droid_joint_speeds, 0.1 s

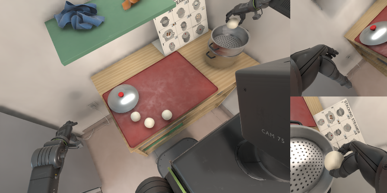R joints 110 82 -116 66 112 -49 -48, 514 -614 232, 9 -22 -97, 94 34 1, 49, tips 13 10 104, 20 72 106, 5 71 105, -9 35 47, -18 35 42. L joints 121 99 -126 120 -110 47 -160, 449 405 208, 9 -1 -100, -99 14 -9, 81, tips 13 10 103, 18 -89 104, 3 -90 105, -11 -90 102, -24 -88 86. Torso joints 738. Base. Camera 133 146 793, 44 -15 -89, -53 -84 -13

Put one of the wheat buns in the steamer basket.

[-0.43, -0.11, -0.06, -0.10, 0.27, 0.38, -0.14, 0.57, 0.000, 0.000, 0.000, 0.000, 0.000, 0.000, 0.000, 0.000, 0.000, 0.000, 0.000, 0.000, 0.000, 0.000, 0.000, 0.00, 0.00, 0.00, 0.00, 0.00, 0.00, 0.00, 0.00, 0.000, 0.000, 0.000, 0.000, 0.000, 0.000, 0.000, 0.000, 0.000, 0.000, 0.000, 0.000, 0.000, 0.000, 0.000, 0.000, 0.000, 0.000, 0.00]
